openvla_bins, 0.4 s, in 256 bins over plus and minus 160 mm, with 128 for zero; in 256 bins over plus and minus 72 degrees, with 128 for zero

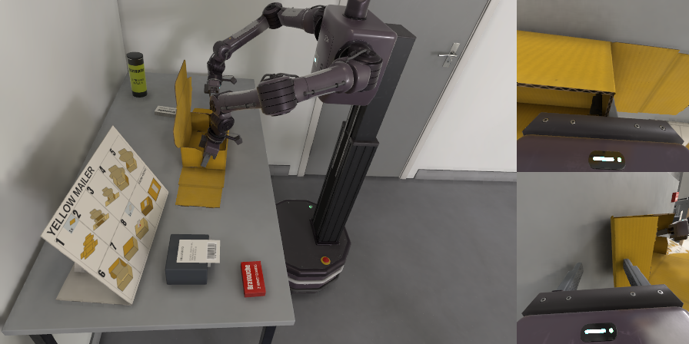R -210 -286 1537, -7 99 -9, 9 -8 -99, 75. L -209 -36 1288, -40 70 59, 3 65 -76, 2. Base. Camera 855, 11 -76 -64

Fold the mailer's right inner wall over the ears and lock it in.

129 132 105 128 128 128 174 128 128 128 128 128 128 1 128 128 128
